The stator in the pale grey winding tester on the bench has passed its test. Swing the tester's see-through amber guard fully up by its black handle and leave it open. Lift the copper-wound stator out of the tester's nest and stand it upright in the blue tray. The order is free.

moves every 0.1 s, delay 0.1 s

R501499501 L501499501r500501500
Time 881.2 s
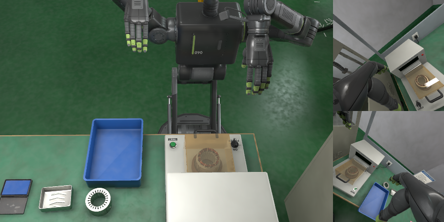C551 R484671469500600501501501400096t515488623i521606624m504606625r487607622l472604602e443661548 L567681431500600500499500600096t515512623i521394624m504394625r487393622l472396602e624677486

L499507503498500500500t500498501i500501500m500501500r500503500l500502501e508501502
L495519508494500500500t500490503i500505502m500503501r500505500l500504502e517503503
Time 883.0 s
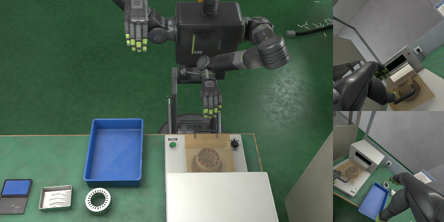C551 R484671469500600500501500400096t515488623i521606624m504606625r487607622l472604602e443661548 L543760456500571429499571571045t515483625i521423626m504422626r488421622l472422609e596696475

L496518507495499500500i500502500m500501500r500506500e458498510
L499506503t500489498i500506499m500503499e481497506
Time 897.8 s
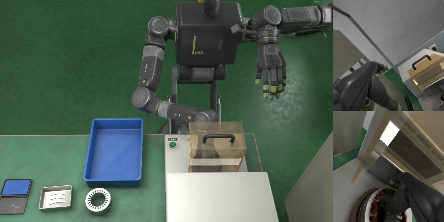C551 R544784405500600493501493400031t515523624i521570625m504568625r488569622l472571609e482760478 L580689429500591458499542591096t515512623i521396625m504394625r487393621l472396603e651674504

Rt500502500i500499500 L499499500
Rt501511498i500495499m500497499
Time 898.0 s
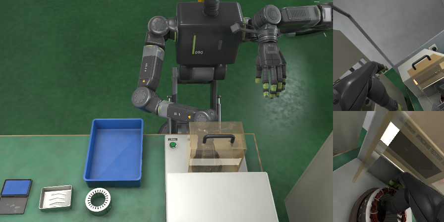C551 R544784405500600493501493400029t515524624i521569625m504567625r488568622l472570609e482760478 L580689429500591458499542591096t515512623i521396625m504394625r487393621l472396603e651674504

Rt500501500i501500500m499500500
Rt500509498i500496499m500498499r500495500l500495500
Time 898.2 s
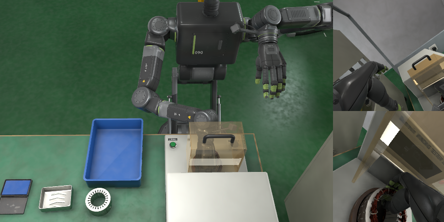C551 R544784405500600493501493400025t516526624i521567625m504566625r488568622l472570609e482760478 L580689429500591458499542591096t515512623i521396625m504394625r487393621l472396603e651674504

Rt501517495i500493498m500497499
Rt501518495i499492498
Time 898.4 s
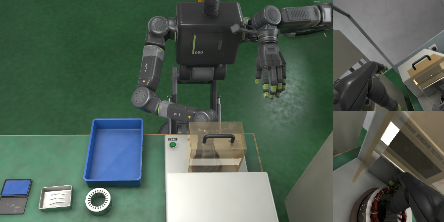C551 R545784405500600493501493400022t516528624i521564624m504565624r488565622l472567609e482760478 L580689429500591458499542591096t515512623i521396625m504394625r487393621l472396603e651674504

Rt499498501i500503501m500502501r500503500l500503500
Rt499494502
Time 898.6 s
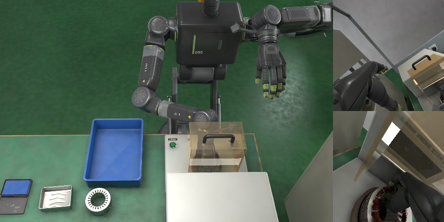C551 R545784405500600493501493400016t516532623i521562624m504564624r488564622l472566609e482760478 L580689429500591458499542591096t515512623i521396625m504394625r487393621l472396603e651674504

Rt499492502i500506502
Ri500502501 L499499502
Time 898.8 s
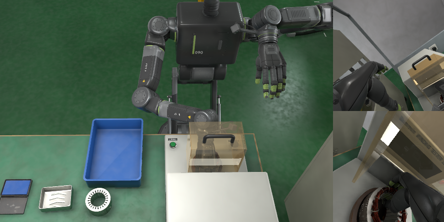C551 R544784405500600493501493400025t515526625i521567625m504567625r488567622l472569609e482760478 L580689429500591458499542591096t515512623i521396625m504394625r487393621l472396603e651674504

Rt500499500
Rt500508500i500495500m500496501r500495500l500495500
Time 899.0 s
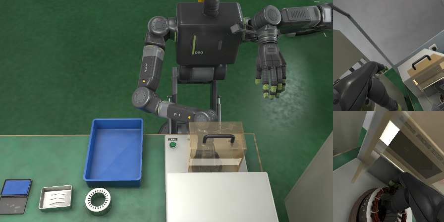C551 R544784404500600493501493400028t515525625i521568626m504567625r488568622l472569609e482760478 L580689429500591458499542591096t515512623i521396625m504394625r487393621l472396603e651674504

Ri500494500
Ri500494500m500495500r500495500l501494500
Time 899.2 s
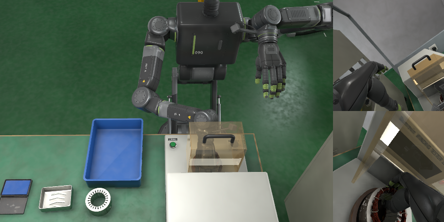C551 R545784405500600493501493400020t515529625i521564626m504564626r488564622l472566609e482760478 L580689429500591458499542591096t515512623i521396625m504394625r487393621l472396603e651674504

Rt500501499i500494499m500494499r500495500l501494500
Ri500494500m500494500r500495500l500494500
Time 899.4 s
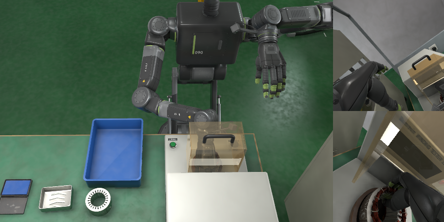C551 R545784405500600493501493400017t515530625i521561626m504561625r488562622l473563609e482760478 L580689429500591458499542591096t515512623i521396625m504394625r487393621l472396603e651674504

Ri500498500m500495500r500495500l500495500
Ri500500499m500495500r500495500l500495500
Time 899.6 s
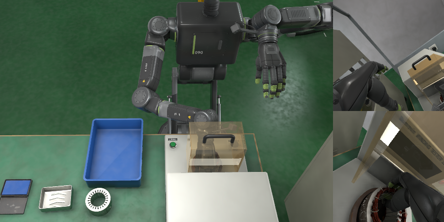C551 R544784405500600493501493400015t515529625i521560626m504558626r488559622l472560609e482760478 L580689429500591458499542591096t515512623i521396625m504394625r487393621l472396603e651674504

Rm500494500r500495500l500494500
Rt501506499i500496499m500498499r500495500l500496500
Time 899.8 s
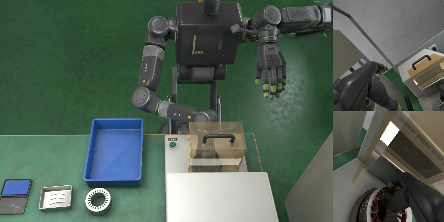C551 R545784405500600493501493400015t515528625i521560625m504557626r488556622l472557609e482760478 L580689429500591458499542591096t515512623i521396625m504394625r487393621l472396603e651674504

Rt502519494i499489497m500495497
Rt503527490i499485495m501493495
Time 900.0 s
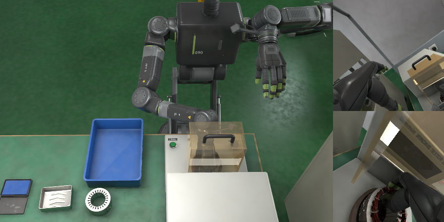C551 R544784405500600493501493400014t515529625i521559625m504556626r488553622l472554609e482760478 L580689429500591458499542591096t515512623i521396625m504394625r487393621l472396603e651674504

hold
Rt502526491i500485495r500499500l500499500
Rt502526490
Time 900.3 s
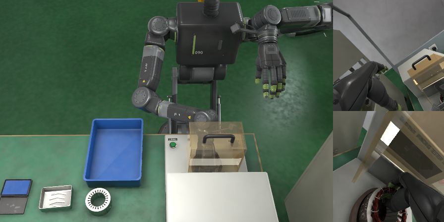C551 R544784405500600493501493400011t516531624i522559625m504556626r488552622l472554609e482760478 L580689429500591458499542591096t515512623i521396625m504394625r487393621l472396603e651674504

Ri499484494m500492496
Rt503530488i498483493m500491496
Rt503533485i498481492m500490495
hold
Rt504534485i498480492
hold
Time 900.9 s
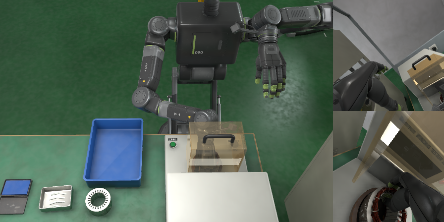C551 R545784405500600493501493400011t516532624i522559626m503556626r488552622l472553609e482760478 L580689429500591458499542591096t515512623i521396625m504394625r487393621l472396603e651674504

hold
Rt504533485i500480491r501495498
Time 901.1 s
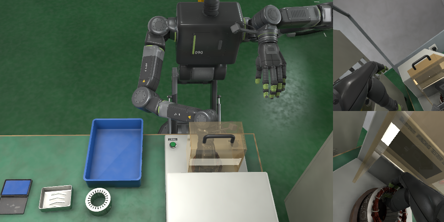C551 R545784405500600493502493400011t515532624i519559626m503556626r488552622l472553609e482760478 L580689429500591458499542591096t515512623i521396625m504394625r487393621l472396603e651674504

L499499501
hold
Ri498481492r500498499
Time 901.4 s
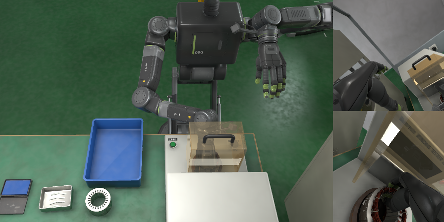C551 R545784405500600493501493400011t516532624i522558626m503556625r488551622l472553609e482760478 L580689429500591458499542591096t515512623i521396625m504394625r487393621l472396603e651674504

hold
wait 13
R499494504
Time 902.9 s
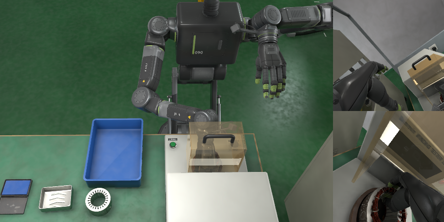C551 R544784405500600493501493400010t516532624i523558626m503556625r488550622l472553609e482760478 L580689429500591458499542591096t515512623i521396625m504394625r487393621l472396603e651674504

R499489507
R500484510
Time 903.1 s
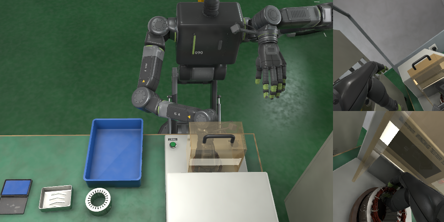C551 R544783406500600493501493400010t516532624i523559626m503557626r488550622l472553609e482760478 L580690428500591458499542591096t515512623i521396625m504394625r487393621l472396603e651674504

R500481511
R500481510496500500500
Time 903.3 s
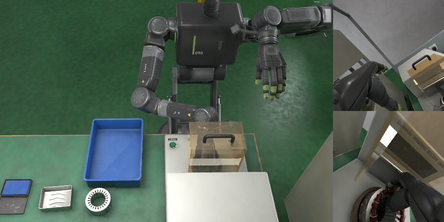C551 R544780408500600493501493400011t517532624i523558626m503557626r488551622l472553609e481760478 L580689429500591458499542591096t515512623i521396625m504394625r487393621l472396603e651674504

R500484509493500500500
R499488509490500500500
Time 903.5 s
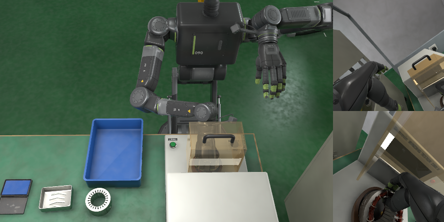C551 R544778409500599489501489401011t517532624i523559626m503557626r488551622l472553609e480760478 L580689429500591458499542591096t515512623i521396625m504394625r487393621l472396603e651674504

R499489509487500500500
R500490509487500499500
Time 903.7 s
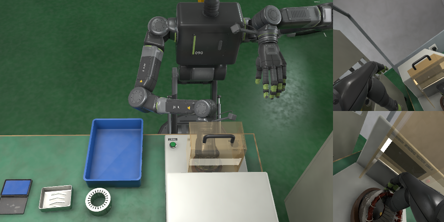C551 R544776410500597477501477403011t517532624i523559626m503557626r488550621l472553609e477762480 L580689429500591458499542591096t515512623i521396625m504394625r487393621l472396603e651674504

R500490509488499499500
R499489508491500500500t501534484i497480491r500499500
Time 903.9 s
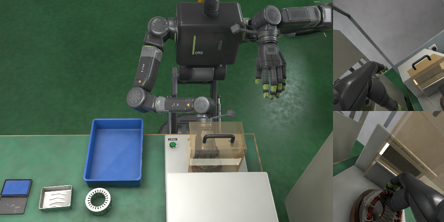C551 R544775411501595467501467405011t517532624i523559626m503557626r488550621l472553609e475764481 L580689429500591458499542591096t515512623i521396625m504394625r487393621l472396603e651674504

R500487506495500500500
R500482504
